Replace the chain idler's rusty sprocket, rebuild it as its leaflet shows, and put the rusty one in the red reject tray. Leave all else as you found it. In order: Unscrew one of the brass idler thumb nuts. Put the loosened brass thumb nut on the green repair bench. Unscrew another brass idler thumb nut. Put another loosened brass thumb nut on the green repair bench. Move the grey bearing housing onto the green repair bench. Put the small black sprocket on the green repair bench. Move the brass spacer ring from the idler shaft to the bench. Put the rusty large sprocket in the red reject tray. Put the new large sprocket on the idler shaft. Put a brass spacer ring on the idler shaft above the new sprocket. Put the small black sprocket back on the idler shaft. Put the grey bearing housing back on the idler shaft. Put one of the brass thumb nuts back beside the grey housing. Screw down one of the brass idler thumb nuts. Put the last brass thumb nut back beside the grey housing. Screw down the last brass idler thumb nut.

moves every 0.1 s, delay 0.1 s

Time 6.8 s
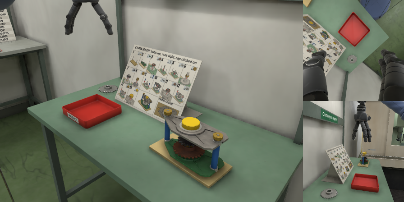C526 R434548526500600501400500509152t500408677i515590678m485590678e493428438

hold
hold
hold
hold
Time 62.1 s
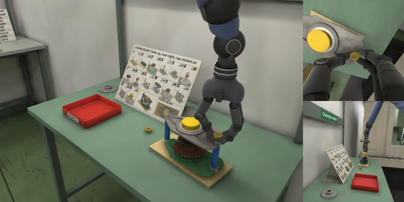C526 R550602406500600499588500452020t500478676i515520678m485521678e492418398

R500500502501541500500t500498499i500504499m500503499
R500500500500548500500t500495500i500505500m500504500
R499499500500552500500i500504500m500503499
R499498500500552500500t500496501m500502500
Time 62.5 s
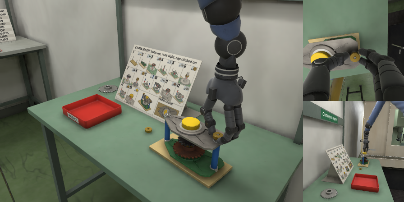C526 R550602407499600500543500410028t500475676i515525678m485527678e493419389

R499498499499551500500i500502500
R499498499499551500500m500499500
R500499499500551500500m500499500
R500499499500551500500
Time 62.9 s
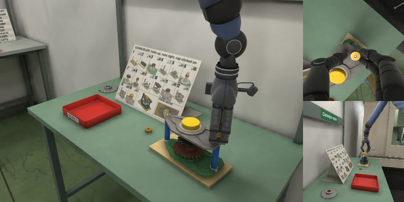C526 R550602407499600500467500406033t500472677i515527678m485527678e494422377

R500499498499551500500
R500499499499551499500
R500498499500551499500
R499498499500551500500
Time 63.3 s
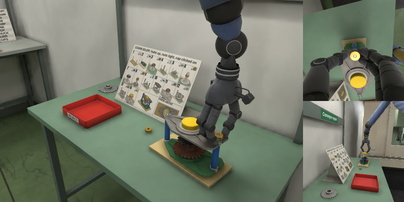C526 R551602407500600500410500456032t500472677i515527678m485527678e495426366

R499498499500551500500
R498499499500551500500
R498499499500550500500
R499499499499548501500
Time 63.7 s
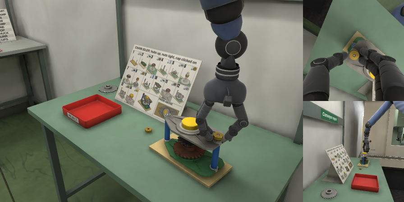C526 R550602406500600501405500531032t500472677i515527678m485527678e495431356

R499499499499549501500
R499499499500549500500
R498499499500548500500
R497498499500548500500
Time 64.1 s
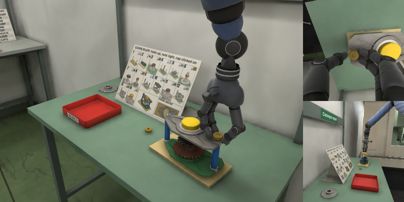C526 R551602406500600501451499587032t500472677i515527678m485527678e496437347

R498498500499549500500
R499499500499549500500
R499499501500549500500
R498499501500548500500
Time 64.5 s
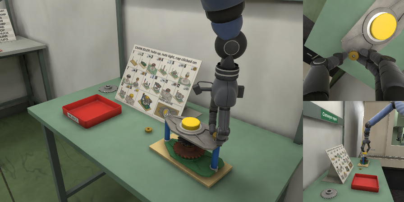C526 R551602406500600500522500598032t500472677i515527678m485527678e496443340

R497499501500548500500
R498499501500549500500
R498498501500545500500
R499498501500536500500
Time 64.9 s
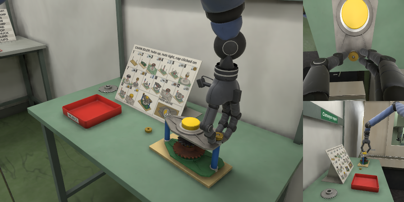C526 R550602406500600500582500558032t500472677i515527678m485527678e497449334

R499498501500523500500
R499499501500511500500
hold
R499499500
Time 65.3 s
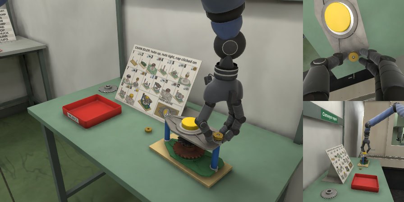C526 R550602406500600500595500531032t500472677i515527678m485527678e497452332

hold
hold
R498498500500498500500t500504500i500497500m500497500
R498498500500495500500t500512500i500489500m500488500
R498498499499489500500i500489500
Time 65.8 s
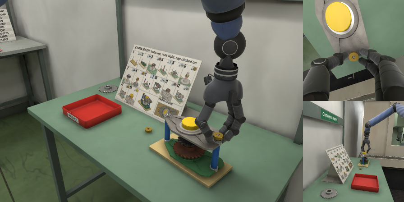C526 R550602406500600500594500534029t500474677i515526678m485525678e497452332

R499498499500482500500t500501499i500498500m500500499
R500499499500469500500t500507496i500499498m500496497
R500500499500458500500t500515493i500494496m500489495
R501499499500453500500t500521491i500488495m500485494
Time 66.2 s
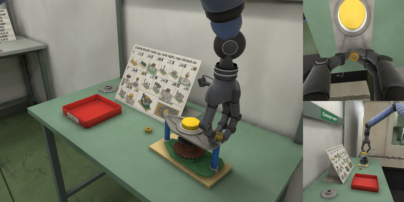C526 R550602406500600500576500565020t500478676i515520677m485521677e497449334

R501498499500451499500i500490496m500486495
R502498500500450499500t500520492i500489497m500485495e502491514
R502498500500449500500
R503497501500450500500
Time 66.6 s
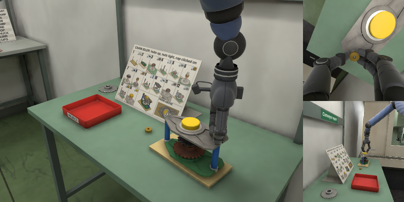C526 R550602405500600500512500599017t500479676i515518677m485521677e496444340

R503497501501450500500i500489496
R502498502501450500500
R502498502500450499500
R502498503500450499500
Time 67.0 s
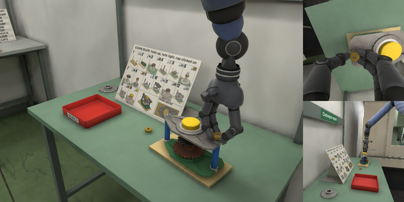C526 R550602405499600500440500580017t500480676i515519677m485521677e496438347

R501498503500450499500
R501498503501450500500
R501498504501450500500
R500498504500450499500
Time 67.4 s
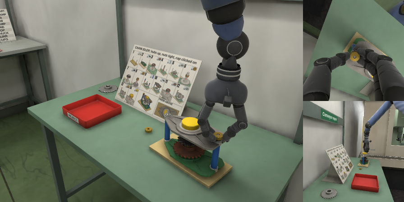C526 R551602405499600500402499517017t500480676i515519677m485521678e496432356

R499498504500450499500
R499498504501450500500i500487495m500483494
R498498504501450500500
R498498503501450500500
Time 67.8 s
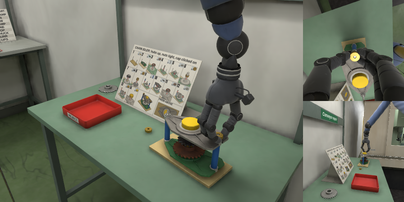C526 R551602406499600500416499445017t500481676i515519677m485521678e495427366

R498498503501450500500
R497498502501449499500
R497497502501450499500
R497498501500450500500
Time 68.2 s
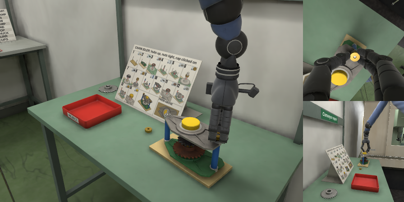C526 R550602406500600500477500403017t500481676i515519677m485521678e494422376

R497498501500450500500
R497497501501450500500
R497498500501450500500
R497498499501450500500
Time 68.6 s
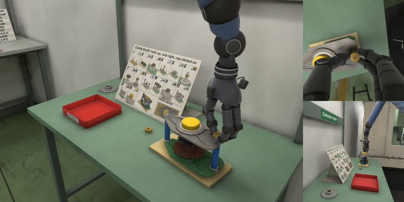C526 R550602406500600499550500413017t500481676i515519677m485522678e493419388

R498498499500456500500
R499498499500466500500
R499498499501479500500
R499498500501491500500
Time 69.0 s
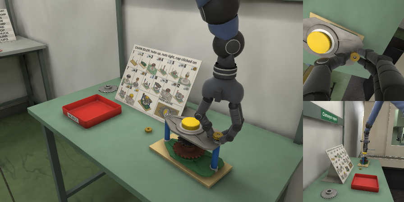C526 R550602406500600499590500456017t500481676i515519677m485522678e492418398

hold
hold
R500498500500504500500t500513495i500492497m500487495
R501498499500508500500t500504499i500498499m500496499
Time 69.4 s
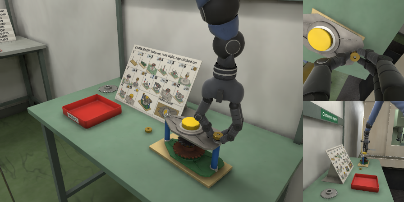C526 R550602406500600499591500459017t500481676i515519677m485522678e492418398

R501498500500518500500t500499500i500501500m500501500
R500498500500530500500t500498499i500503500m500503500
R500498500501541500500t500498499i500504500m500503500
R500499499500548500500t500496500i500505500m500504500
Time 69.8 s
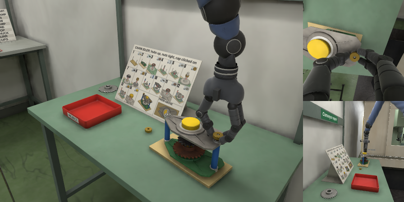C526 R550602406500600499573500432022t500478676i515520677m485525678e493418395

R499498499500551500500t500494501i500505501
R499498500500551499500m500502500
R500498499500551500500m500500499
R500499499500551500500t500499500m500499500
